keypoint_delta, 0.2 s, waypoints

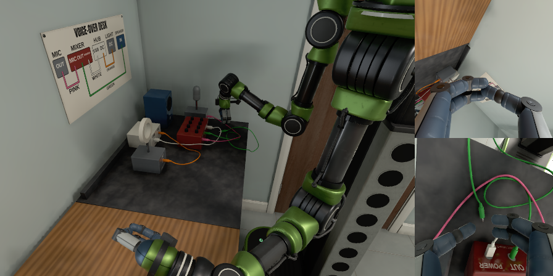R 101 632 1134, 3 99 -14, 20 -14 -97, 24, tips 0 -21 130, 12 20 131, -12 20 130. L -163 462 342, -73 20 65, -54 -75 -37, 0, tips 0 4 129, 12 -2 130, -12 -3 130. Base. Camera 688, 1 54 84, 100 -2 0

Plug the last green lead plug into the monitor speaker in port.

R496529488498499512498505521t500502499i500500500m500500500 L500501500t500498499i500499500m500502500 B500500500
